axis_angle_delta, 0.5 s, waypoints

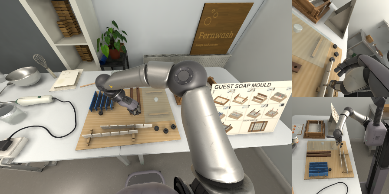R 409 29 138, 0 1 -100, -40 -92 -1, 18, tips 13 24 104, 20 55 106, 6 54 105, -8 34 55. Base. Head -6 49. Camera 129 -8 564, 66 -6 -75, -10 -100 0

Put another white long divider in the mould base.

position: -2.1 4.8 0.0; rotation: 0.00 0.00 1.00 39.9; gripper: 1.8; thumb: 0.0 0.0 0.0; index: 0.0 0.0 0.0; middle: 0.0 0.0 0.0; ring: 0.0 0.0 0.0
base: 0.0 0.0 0.0
